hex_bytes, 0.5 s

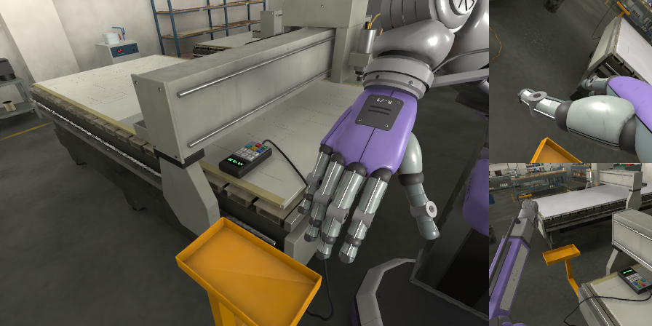R 129 226 223, 0 100 0, -64 0 -77, 63, tips 79 53 104, 25 130 103, 4 133 112, -15 124 109, -33 108 94. Camera 548, -3 56 83, 100 6 0

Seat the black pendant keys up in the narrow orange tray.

7D77E18247F380281CB7E73F8E77787FF81C7E48068467BF7F085A7A07D88587A1
